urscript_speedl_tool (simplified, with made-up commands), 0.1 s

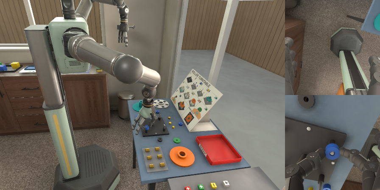R 49 636 769, 0 100 -1, -87 0 -50, 20, tips 0 -20 144, 23 78 145, 0 18 146, -23 78 145. L -138 280 1366, 0 100 0, 34 0 -94, 126, tips 0 76 145, 23 -74 147, 0 -74 147, -23 -74 147. Base. Camera 696, 2 48 88, 100 -4 0

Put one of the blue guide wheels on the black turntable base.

right: speedl(in_tool([-0.004, -0.006, 0.019, 0.00, 0.00, 0.00]), a=5)
right: rq_move(244)
right: set_thumb([0.000, 0.000, 0.000])
right: set_index([0.000, 0.000, 0.000])
right: set_middle([0.000, 0.000, 0.000])
right: set_ring([0.000, 0.000, 0.000])
left: speedl(in_tool([0.000, 0.000, 0.000, 0.00, 0.00, 0.00]), a=5)
left: rq_move(0)
left: set_thumb([0.000, 0.000, 0.000])
left: set_index([0.000, 0.000, 0.000])
left: set_middle([0.000, 0.000, 0.000])
left: set_ring([0.000, 0.000, 0.000])
set_base([0.000, 0.000, 0.00])
